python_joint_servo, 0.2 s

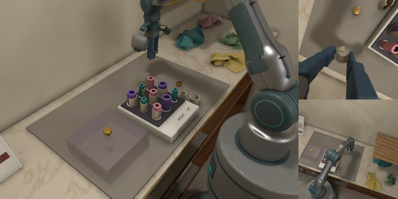R joints 35 38 86 0 55 -30, 537 -358 149, 1 -1 -100, 8 100 -1, 35. Torso joints 151. Camera 239 601 727, 23 -73 -65, -95 -31 1
arm.servo_j([0.615, 0.658, 1.499, -0.004, 0.967, -0.531])
arm.gripper.move(0.035)
torso.move(0.151)

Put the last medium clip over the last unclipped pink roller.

arm.servo_j([0.555, 0.548, 1.643, 0.001, 0.945, -0.474])
arm.gripper.move(0.000)
